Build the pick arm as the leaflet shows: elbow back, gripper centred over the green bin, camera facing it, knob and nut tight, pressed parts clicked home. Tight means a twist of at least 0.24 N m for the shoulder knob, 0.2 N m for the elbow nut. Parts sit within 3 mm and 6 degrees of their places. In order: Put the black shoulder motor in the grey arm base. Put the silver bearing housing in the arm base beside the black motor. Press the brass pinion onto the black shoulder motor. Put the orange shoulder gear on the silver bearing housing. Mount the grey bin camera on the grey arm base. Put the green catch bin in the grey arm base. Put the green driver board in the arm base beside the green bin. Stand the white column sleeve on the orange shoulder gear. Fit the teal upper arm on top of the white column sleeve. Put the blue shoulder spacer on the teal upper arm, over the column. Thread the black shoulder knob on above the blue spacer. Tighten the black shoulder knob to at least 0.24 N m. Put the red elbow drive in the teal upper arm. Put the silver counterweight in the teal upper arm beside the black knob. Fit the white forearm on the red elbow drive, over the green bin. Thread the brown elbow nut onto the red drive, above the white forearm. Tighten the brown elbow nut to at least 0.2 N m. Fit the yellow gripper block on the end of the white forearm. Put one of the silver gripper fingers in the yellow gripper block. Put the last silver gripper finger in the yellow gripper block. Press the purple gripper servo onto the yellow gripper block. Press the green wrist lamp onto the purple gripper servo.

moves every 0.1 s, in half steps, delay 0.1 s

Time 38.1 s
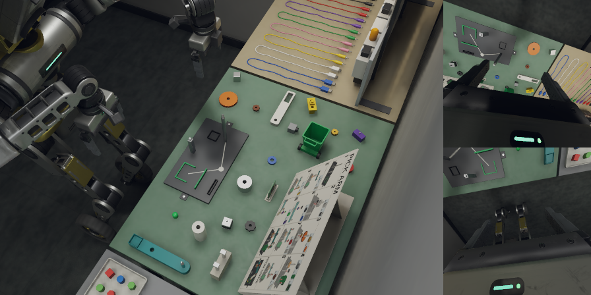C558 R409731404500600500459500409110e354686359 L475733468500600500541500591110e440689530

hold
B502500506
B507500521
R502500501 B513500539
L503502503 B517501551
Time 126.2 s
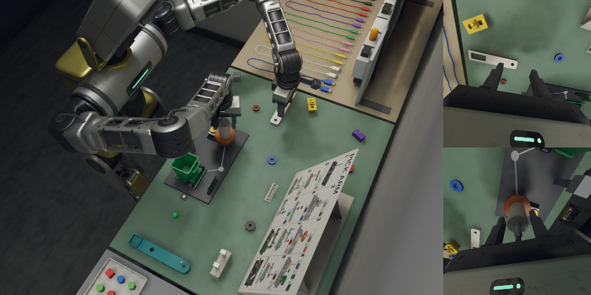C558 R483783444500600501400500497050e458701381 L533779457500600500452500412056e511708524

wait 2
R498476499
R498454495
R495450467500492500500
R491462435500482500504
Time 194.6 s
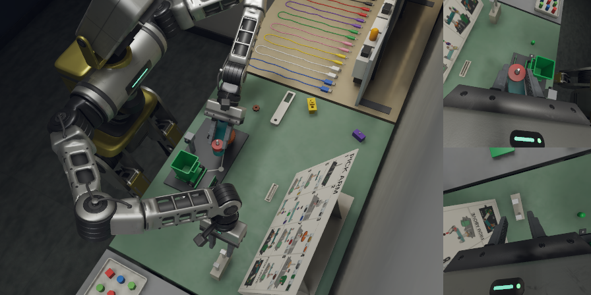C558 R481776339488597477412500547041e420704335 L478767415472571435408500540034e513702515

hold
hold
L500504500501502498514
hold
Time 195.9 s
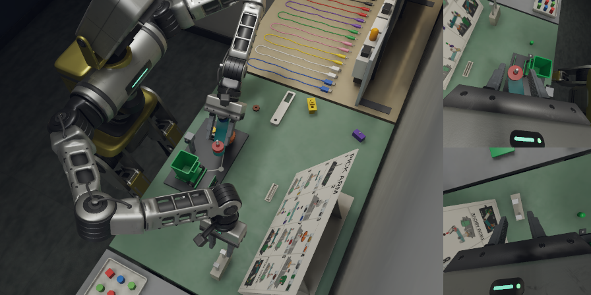C558 R480776339488597477412500547041e420704335 L479763416472571436409501541048e511700520

L508494595512534492500
L510512601513536490500
L512516601513536490500e468520563
L514518602513538490500e467514555
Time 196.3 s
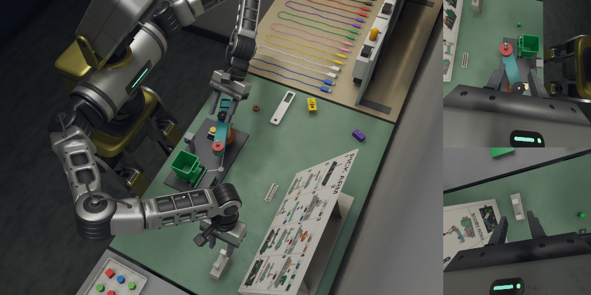C558 R480776339488597477412500547041e420704335 L481757437462578450421501562048e505705535

L514516602513538490500
L516516603512536488500
L516516603510536487500
L516516603510536487500
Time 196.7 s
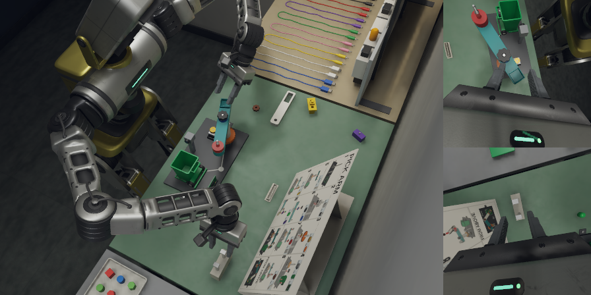C558 R480776339488597477412500547041e420704335 L484760458458585467440501580048e498709547

L517516601510536487500
L519516602509536484500
L519516602506538485500
L517518601506538485500
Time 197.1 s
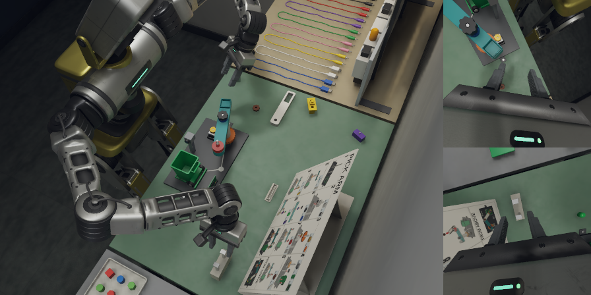C558 R480776339488597477412500547041e420704335 L487763477459589481460501592048e488714558

L519520602506536485500
L519532600505534485500e430536535
L520546594505534485500e432538531
L515562576504528486500
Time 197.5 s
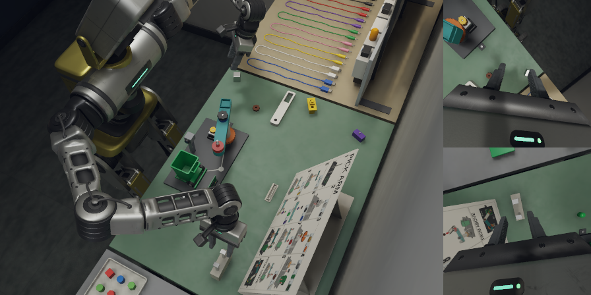C558 R480776339488597477412500547041e420704335 L491767500467594495489501599048e474721566

L512574558502520490500
L508584536502514495500
L505584519502508496500
L501568507
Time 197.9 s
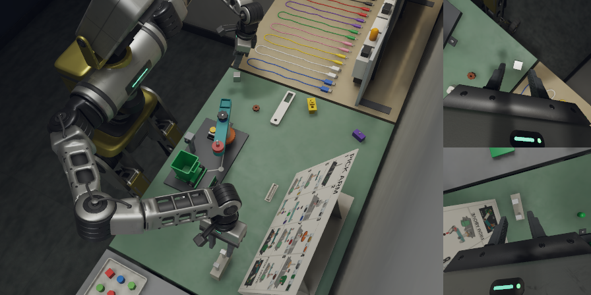C558 R480776339488597477412500547041e420704335 L493780512473596500504501600048e464725570

L501548503
L500524500
L500508500
hold
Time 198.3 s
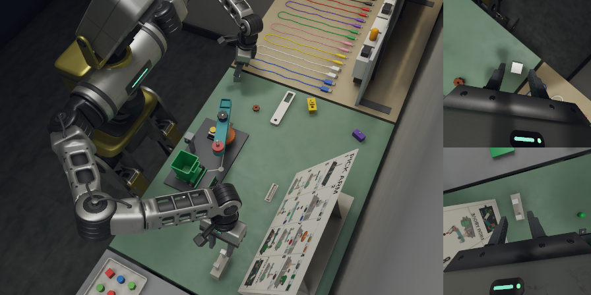C558 R480776339488597477412500547041e420704335 L494793514474596501506500600048e466723569

hold
hold
L499516502
L497532501
L497538501
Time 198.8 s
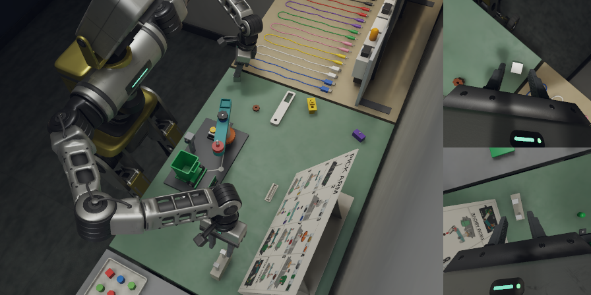C558 R480776339488597477412500547041e420704335 L494795514474597501506500600048e466723569

L499536502e520486494
L500528500e520484494
L500520500
L500510500
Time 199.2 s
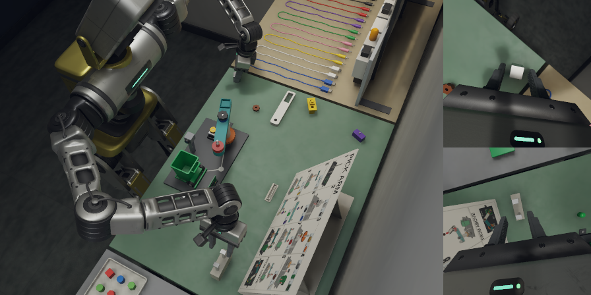C558 R480776339488597477412500547041e420704335 L493802514474597501506500600048e470721568

hold
hold
L500500500500500500460
L500500500500500500460
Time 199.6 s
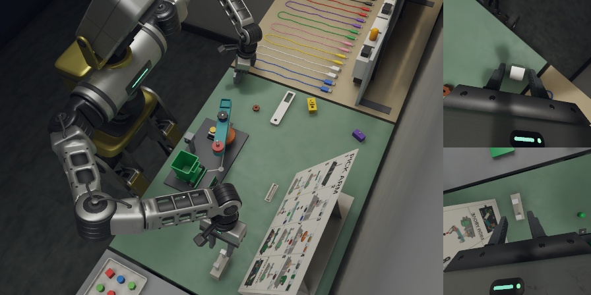C558 R480776339488597477412500547041e420704335 L493803514474597501506500600048e470720568

L500500500500500500470
hold
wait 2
L500478500
L500454500
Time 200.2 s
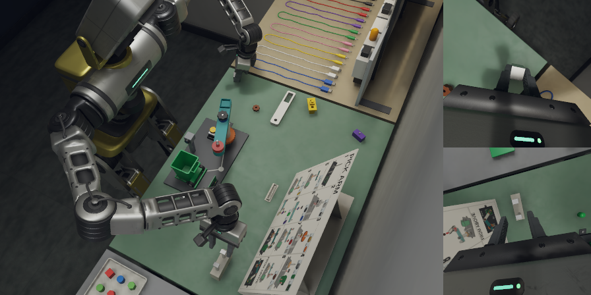C558 R480776339488597477412500547041e420704335 L493803514474597501506500600026e470720568

L499426497
L499410493
L498404479
L495408463502502501500
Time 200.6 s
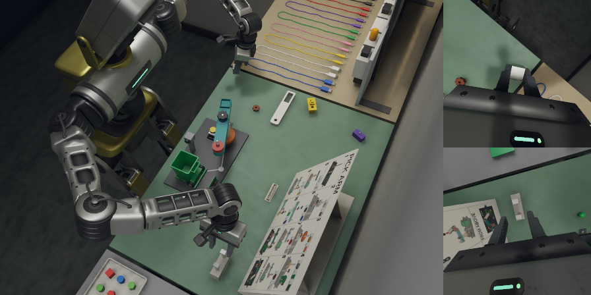C558 R480776339488597477412500547041e420704335 L493789514475597501506501600026e465721570

L491418441
L487434425499504502500
L486452413
L484464406500504500500
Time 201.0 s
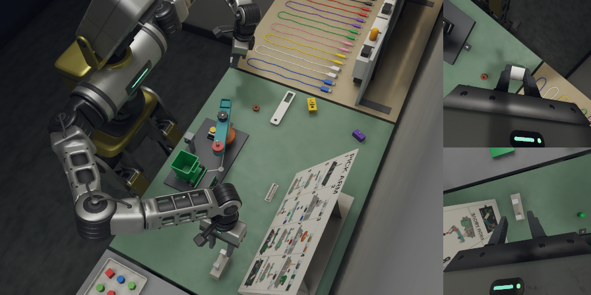C558 R480776339488597477412500547041e420704335 L491772502474597502508500600026e474719566

L484472401e593468432
L483474399497504501500e590462419
L485474400497504501500
L484476401
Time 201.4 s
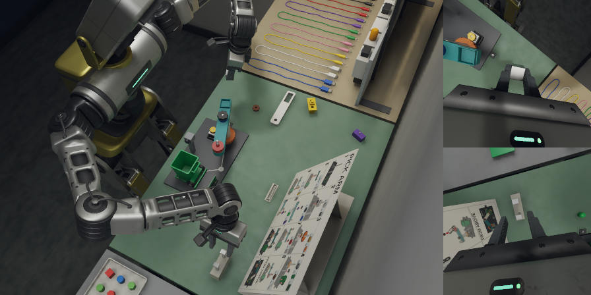C558 R481776339488597477412500547041e420704335 L488765482474597503510500599026e494713552

L484478406498502499500
L487484416498502499500
L491500441
L497516468
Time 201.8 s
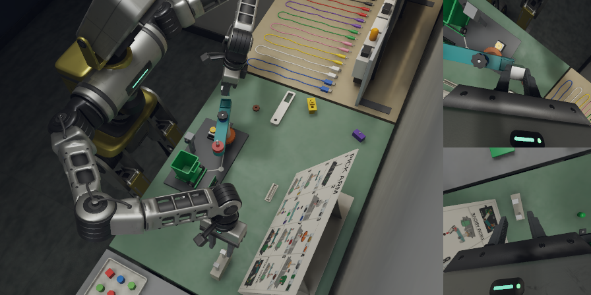C558 R480776339488597477412500547041e419705335 L484761462475597503513500599026e507706532

L500516489499502502500
hold
hold
L500500500
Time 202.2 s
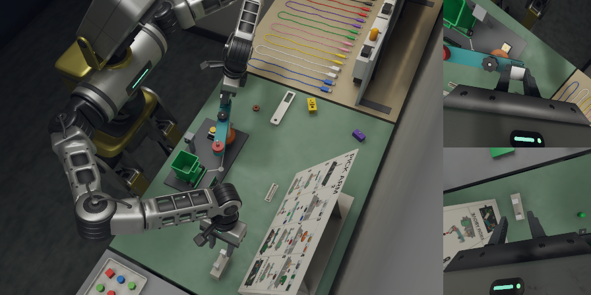C558 R481776339488597477412500547041e419705335 L484763458474596503514500599026e510706528

hold
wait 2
L500504500
L502510501
L502514501
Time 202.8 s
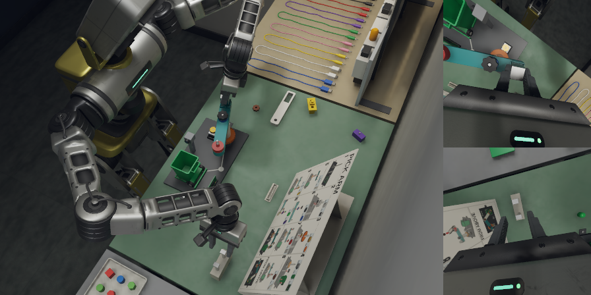C558 R480776339488597477412500547041e419705335 L484764458474596503514500599026e510707528

L500516500
L500516500
L500514500
L500508500
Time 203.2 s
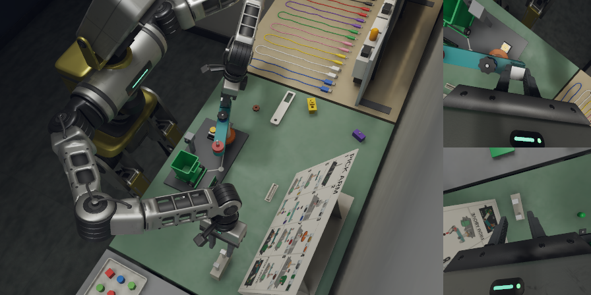C558 R480776339488597477412500547041e419705335 L484768458474596503514500599026e510708527

hold
hold
L500502500500500500513
hold
hold
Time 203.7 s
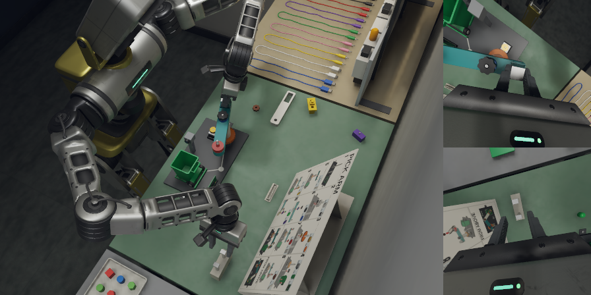C558 R480776339488597477412500547041e419705335 L484768458474597503514500599034e510709527

hold
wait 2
L500476500e498486504
L504456500498498499503e494476508
L529460499500488496500
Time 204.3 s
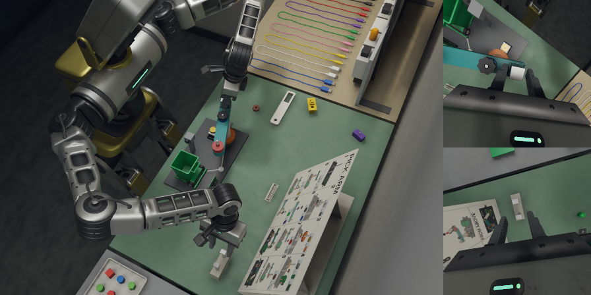C558 R481776339488597477412500547041e419704335 L484766458474597503514500599039e510708527

L556480501501476494504
L574502502501466494500
L580520502501464494504
L582530501501462492500
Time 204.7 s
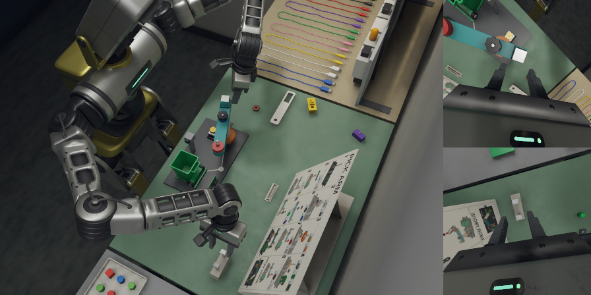C558 R480776339488597477412500547041e420704335 L492761458477597500502501600046e508706531

L581532500502462490504
L576530505502462490500
L571530507501464492500e498502504
L562530512501464492500
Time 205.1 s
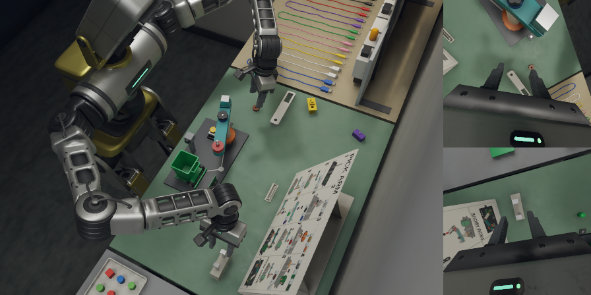C558 R480776339488597477412500547041e420704335 L511768459484599495471500596054e508709532

L555528515504462491500
L543530521505462493500
L537530525505462493503
L532530527503464493500
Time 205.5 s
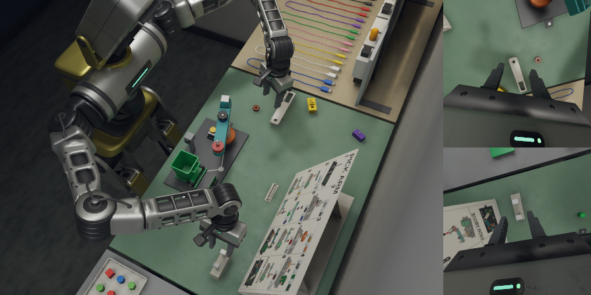C558 R480776339488597477412500547041e420704335 L523774462490599494446500584054e507710534

L528530530505464493500
L526534531507462494500
L523542532507462494500
L519554530507466494500
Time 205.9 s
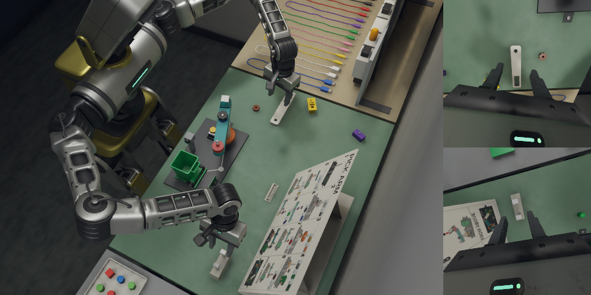C558 R480776339488597477412500547041e420704335 L528780467496600496427500569057e506712536

L517562525504472495500
L511556516503484497500
L504542506501492498500
L500524500
